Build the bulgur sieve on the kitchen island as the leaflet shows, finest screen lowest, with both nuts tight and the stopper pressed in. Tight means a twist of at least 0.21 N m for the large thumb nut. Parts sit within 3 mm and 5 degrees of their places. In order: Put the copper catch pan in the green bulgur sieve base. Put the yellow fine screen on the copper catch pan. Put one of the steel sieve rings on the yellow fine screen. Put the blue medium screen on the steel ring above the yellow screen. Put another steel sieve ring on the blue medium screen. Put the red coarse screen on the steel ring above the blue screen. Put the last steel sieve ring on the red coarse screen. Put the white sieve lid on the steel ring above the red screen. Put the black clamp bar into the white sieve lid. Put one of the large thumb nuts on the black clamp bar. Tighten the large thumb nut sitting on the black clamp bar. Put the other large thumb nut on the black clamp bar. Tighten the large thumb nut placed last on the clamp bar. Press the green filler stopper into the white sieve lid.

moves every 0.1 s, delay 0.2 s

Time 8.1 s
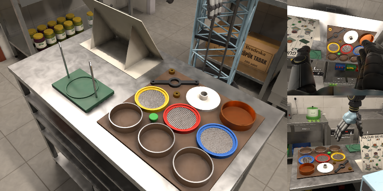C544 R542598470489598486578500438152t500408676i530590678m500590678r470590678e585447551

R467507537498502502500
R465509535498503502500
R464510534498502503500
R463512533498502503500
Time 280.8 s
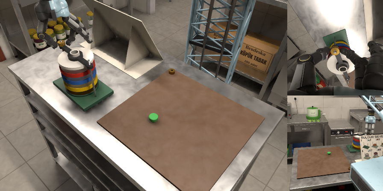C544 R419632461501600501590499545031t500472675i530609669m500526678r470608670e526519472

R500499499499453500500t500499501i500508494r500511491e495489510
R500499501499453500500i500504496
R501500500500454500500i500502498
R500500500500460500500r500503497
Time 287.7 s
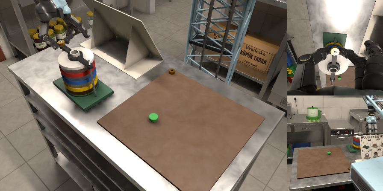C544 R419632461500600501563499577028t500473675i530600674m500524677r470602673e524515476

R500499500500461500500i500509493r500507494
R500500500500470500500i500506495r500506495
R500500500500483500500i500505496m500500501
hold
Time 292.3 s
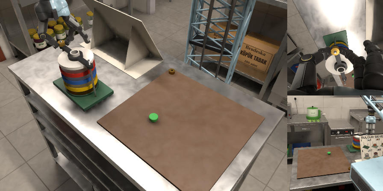C544 R419632461500600500591500542021t500477675i530595677m500521678r470595676e525518473

R501499499500517500500
R501499499500510500500
R501499500500504500500
hold
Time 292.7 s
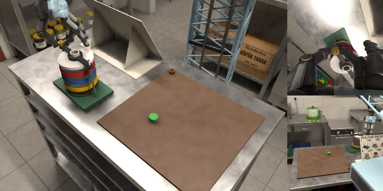C544 R419632461501600501598499519021t500477675i530595677m500521678r470595676e526521471

Rt500518493i500499500m500472488r500499500
Rt500519492m500471487
Rt500520492m500469486
Rt500510496i500501500m500484494
Rt500499500m500499500
Rm500501500
hold
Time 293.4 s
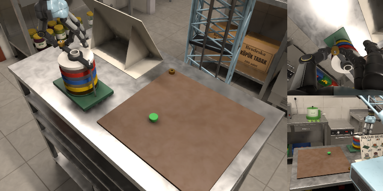C544 R419632461501600501599499515024t500475676i530595677m500522678r470594676e527521471

Rt500500499m500501500
R500500500
Rt500497500m500503500
Rt500497500
hold
Rt500499500i500512493r500512494
R500499500500490500500i500520488r500520489
R500499500500473500500i500521487
R500499500500459500500i500516489r500515490
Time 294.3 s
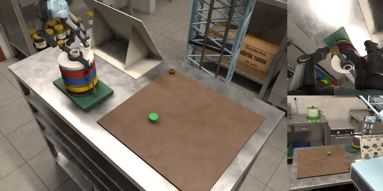C544 R419632461501600501599499516031t500471675i530600674m500526678r470600674e527521471

R500500500499454500500i500512491r500512492
R500500500499453500500r500510493
R500500501500453500500i500505496r500507495e494490510
R500499500500453500500
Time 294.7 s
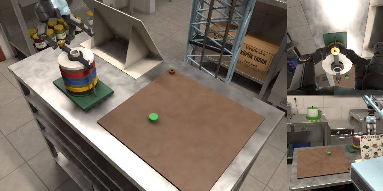C544 R420632461501600500576499565031t500471675i530621660m500526678r470620661e525517474

R500499500500454500500
R500499500499458500500
R500499501499465500500
R501500500500476500500
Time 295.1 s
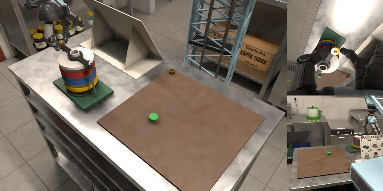C544 R420632461500600501520499598031t500471675i530625657m500526678r470624657e522513479

R500500500500488500500
R500500500
hold
hold
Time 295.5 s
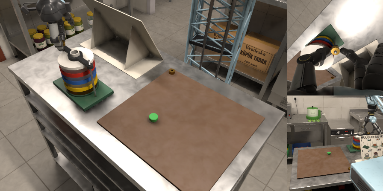C544 R420632461500600500491500600031t500471675i530625657m500526678r470624657e520510482

Rm500498500
Rt500504501m500494500
hold
Rt500504500m500494500
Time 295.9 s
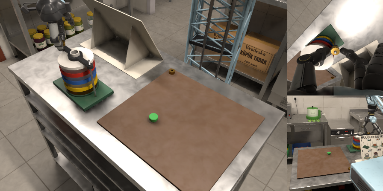C544 R420632461500600500492500600030t500472676i530625657m500525678r470624657e520510482

Rt500506500m500500499
Rt500506499m500500499
Rt500506499
Rt500507497i500499501m500485495r500498502
Rt500514494i500495504m500473490r500494505
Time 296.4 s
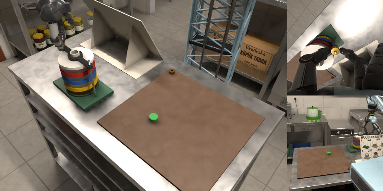C544 R420631461500600500492500600025t500476676i530625657m500524679r470624657e520510482

Rt500520491i500491507m500465484r500493506
Ri500492507m500467485r500492506
Ri500492506r500492506
Ri500492506r500492506
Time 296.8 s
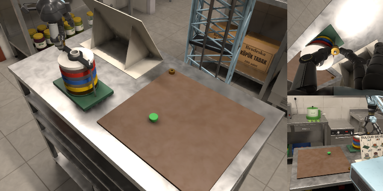C544 R420632461500600500492500600020t500477676i530618662m500521678r470619662e520510482

Ri500492505r500492505
Ri500492505r500492505
Ri500492505r500492505
R500499500500504500500i500492505r500492505
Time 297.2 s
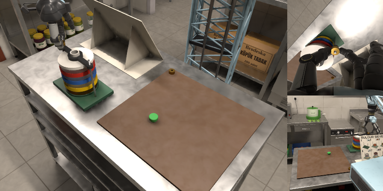C544 R420632461500600500492500600020t500477675i530609669m500521678r470609669e520510482

R500500500500510500500
R500500500500515500500
R500500500500518500500t500518493m500471487r500498501
R500500500500518500500t500520492m500468485
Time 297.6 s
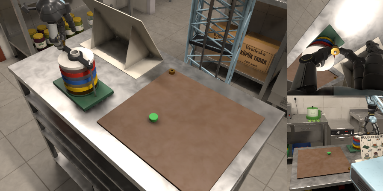C544 R420632461500600500501500600020t500478675i530600674m500521678r470601674e521510481

R500500499500518500500e505507492
R500500499500518500500r500499500
R500500499500518500500
R500500500500518500500
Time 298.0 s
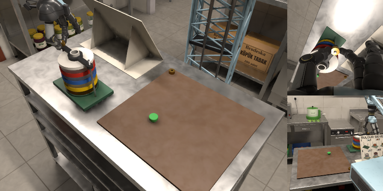C544 R420632461500600500526500597020t500478675i530600675m500521678r470599675e522512479

R500500500500517500500r500497501
R500500500500517500500
R500500500500518500500
R501500500500518500500
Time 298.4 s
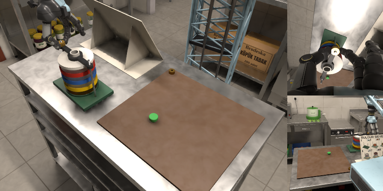C544 R419632461501600500548500587020t500478675i530600675m500521678r470597675e523514477

R501500500500518500500
R501500500500518500500
R501500499500518500500
R501500499500517500500
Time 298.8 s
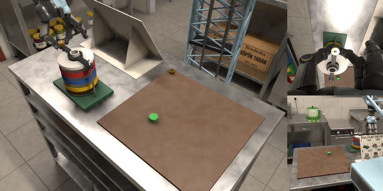C544 R419632461501600500569500573020t500478675i530600675m500521678r470596676e524516475

R501500500500517500500
R501500500500518500500
R501500500500518500500
R501500500500518500500
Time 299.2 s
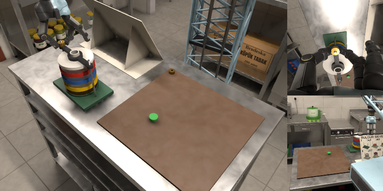C544 R419632461501600500584499554020t500478675i530600675m500521678r470596676e525517474

R501499500501518500500
R501499499501518500500e505507493
R501500499500517500500
R501500500500514501500
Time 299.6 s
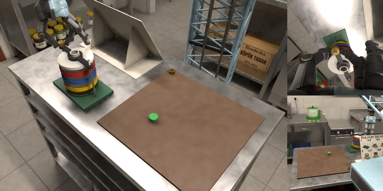C544 R419632461501600501595499531020t500477675i530600675m500521678r470596676e526519472

hold
R501500499500502500500
hold
hold
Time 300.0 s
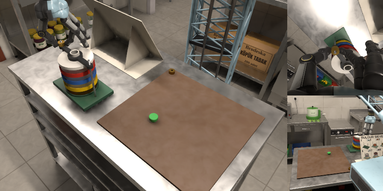C544 R419632461500600501599500515020t500477675i530600675m500521678r470596676e527521471

Rt500515494m500475490r500499500
Rt500505498m500491497
Rt500499500m500500501r500501500
Rm500501500r500501500
hold
R500500500t500500499m500501499
Rt500498500m500503500
Rt500496500m500504500
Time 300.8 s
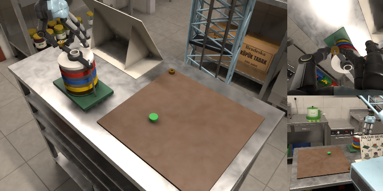C544 R419632461500600501599500515025t500475676i530600675m500523678r470596676e527521471

Rm500503500
Rt500498500i500503498r500503498
R500500500500497500500i500513492r500516491
R500500500500482500500i500519488r500517490
R500500500500465500500i500518487r500516490
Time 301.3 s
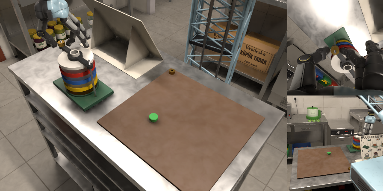C544 R419632461500600501599500516032t500471676i530601674m500526678r470597675e527521471

R500499501500455500500r500514490
R500499501499453500500i500508494r500511492e494489510
R500499500499454500500i500505496r500508493
R500500499500454500500r500504496
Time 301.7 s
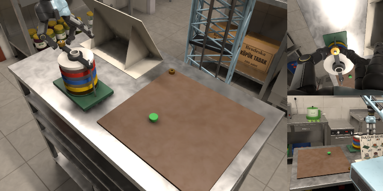C544 R420632461500600501580499559032t500472676i530620661m500526678r470618662e525518473

R500499500500454500500
R500500501500454500500r500502499
R500500500499460500500
R500499500500469500500
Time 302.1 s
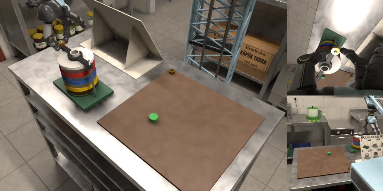C544 R420632461500600500528500596032t500472676i530624658m500526678r470624657e523514478

R500500500500483500500
hold
hold
hold
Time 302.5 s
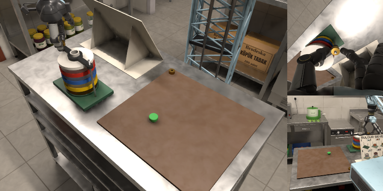C544 R420632461500600500491500600032t500472676i530624658m500526678r470625657e521510481

Rm500496500
Rm500495500
Rm500495500
Rt500502500m500497499
Rt500509497i500498502m500487495r500497502
Rt500516495i500494505m500477490r500494505
Rt500520493i500491508m500470486r500492506
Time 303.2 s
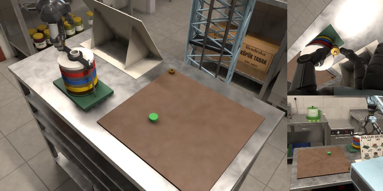C544 R420632461500600500492500600029t500472676i530624658m500524678r470625657e520510482

Ri500491507m500471487r500492506
Rt500518493i500492506m500469486r500492506
Ri500492506r500492505
Ri500492505r500492505
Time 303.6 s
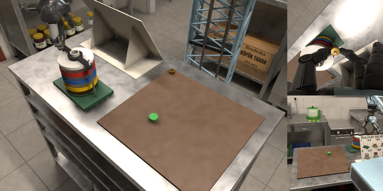C544 R419632461500600500492500600022t500477675i530615665m500522677r470615664e520510482

Ri500494504r500492505
Ri500497502r500492505
R501499500500501500500i500496502r500492505
R501499500500506500500i500497502r500491504
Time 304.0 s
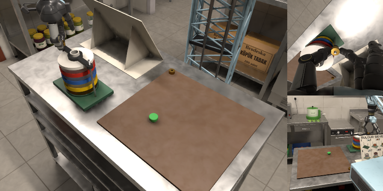C544 R419632461500600500492500600022t500477674i530606671m500522677r470606670e520510482

R501499500500513500500
R501499500500517500500i500498501r500495502
R501499499500518500500i500499500m500470487
R501499499500518500500
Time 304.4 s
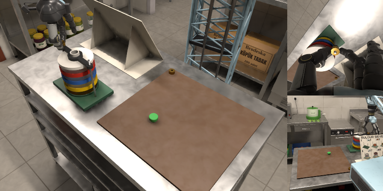C544 R420632461500600500504500600021t500477675i530604673m500521677r470596675e521511481

R500498499500518500500i500498501
R500499499500518500500i500496502e504506493
R500499499500518500500
R500498499500518500500
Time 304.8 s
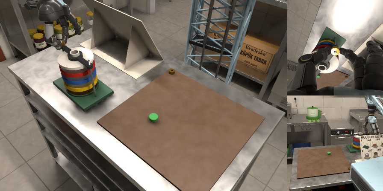C544 R419632461500600500528500596021t500477675i530602673m500521677r470595676e522512479

R500498499500518500500
R500498500500518500500i500498501
R501499499500518500500
R501499499500518500500
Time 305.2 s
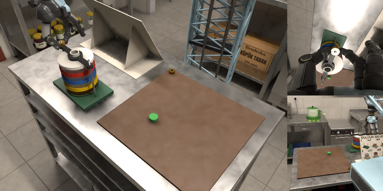C544 R419632461500600500551500586021t500477675i530599675m500521677r470595676e523514477

R500499499500518500500
R500499500500518500500
R500498500500518501500
R500499500500518501500
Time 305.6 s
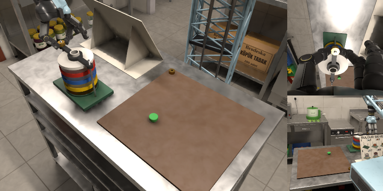C544 R419632461501600500571499571021t500477675i530597676m500521677r470595676e524516475

R500499499500518500500
R500499499500518500500e503507494
R500499500500518500500
R501498500500517500500
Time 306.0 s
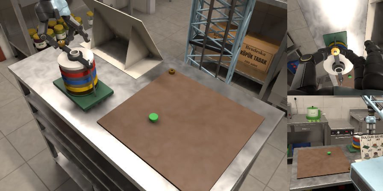C544 R419632461500600500586499551021t500477675i530597676m500521677r470595676e525518474

R501498500500518500500
R501499500500518500500
R501499500500517500500
R501499500500510500500
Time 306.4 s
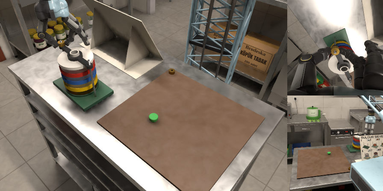C544 R419632461500600500596499528021t500477675i530597676m500521677r470595676e526520472

R501499500500504500500
hold
hold
Rt500514495m500478491
